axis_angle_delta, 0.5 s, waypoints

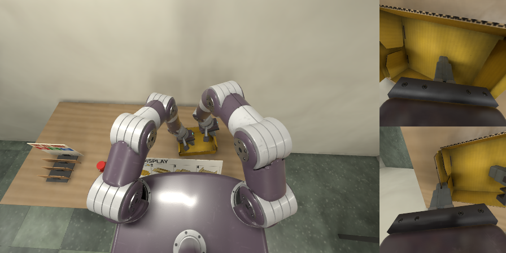R 432 -121 118, 4 -36 -93, -11 92 -37, 2. L 420 -4 15, 4 -41 -91, -9 91 -41, 0. Base. Camera 5 1 917, 51 1 -86, 3 -100 0

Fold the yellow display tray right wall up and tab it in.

right position: 0.2 0.1 0.0; rotation: 0.96 0.00 0.26 0.2; gripper: 7.8
left position: -0.2 0.0 -1.2; rotation: 0.86 0.49 0.10 0.8
base: 0.0 0.0 0.0
